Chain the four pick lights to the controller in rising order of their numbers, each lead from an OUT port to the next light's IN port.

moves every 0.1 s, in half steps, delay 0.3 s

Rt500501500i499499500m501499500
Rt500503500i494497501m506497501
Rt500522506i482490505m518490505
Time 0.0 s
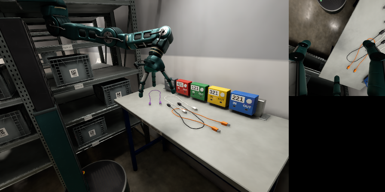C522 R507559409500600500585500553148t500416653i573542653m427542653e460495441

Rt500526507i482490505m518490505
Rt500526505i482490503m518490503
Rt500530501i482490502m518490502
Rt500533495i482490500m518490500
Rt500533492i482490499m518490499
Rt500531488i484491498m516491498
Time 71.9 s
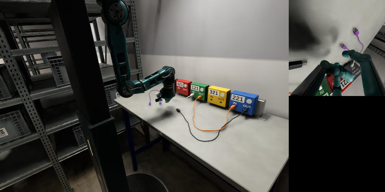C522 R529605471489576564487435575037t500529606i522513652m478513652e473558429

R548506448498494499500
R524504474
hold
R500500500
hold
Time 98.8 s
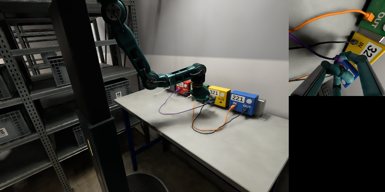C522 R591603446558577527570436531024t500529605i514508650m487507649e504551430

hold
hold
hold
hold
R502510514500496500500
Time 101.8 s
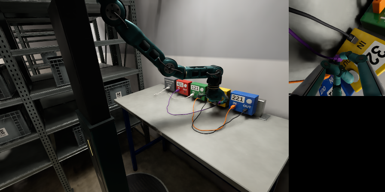C522 R607608453550577539560436547023t500529604i515509650m488507648e524538433

Rt500501502
hold
R495500497t500500499i505503499m495503499
Ri507504499m493504499
Ri507504498m493504498
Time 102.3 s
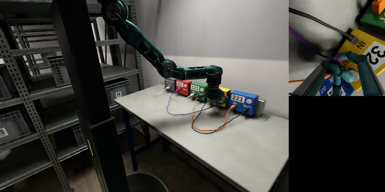C522 R607608452551577540560436547024t500529606i515509651m488507649e523539432

Ri509505500m492505499
Rt500500501i504502502m494504503
Ri500500503m498501504
Rt500500502m501499503
Rm501499502
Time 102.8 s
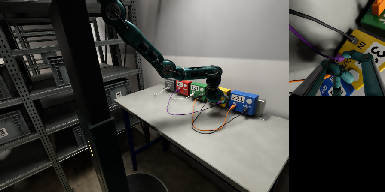C522 R606608452551577540560436547039t500529604i525514650m478513648e523539432

hold
Rm500500501
hold
hold
R485484490
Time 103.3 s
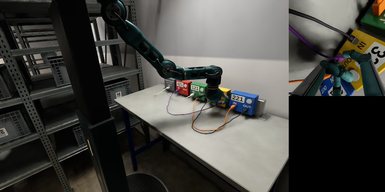C522 R606608452550577540560436547037t500529606i523513652m478513652e523539432

R466466479501500498500
R448452466504500497500t500501500
R439446457504500495500
R429440450505498494500
R423442447507498490500
R435452455506500492500
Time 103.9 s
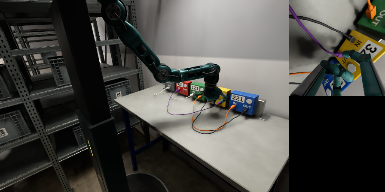C522 R599600447552575541559434546037t500529606i523513652m478513652e511547429

R452466470505500494500
R477482484
hold
hold
R502500501
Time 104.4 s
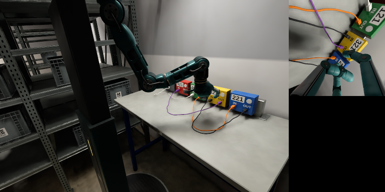C522 R583588436556570544555428544038t500530606i523513652m478513652e497554425

hold
hold
hold
hold
hold
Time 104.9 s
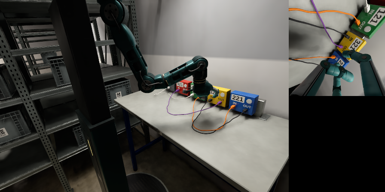C522 R583588436556570544555428544038t500530606i523513652m478513652e497554425

hold
hold
hold
hold
hold
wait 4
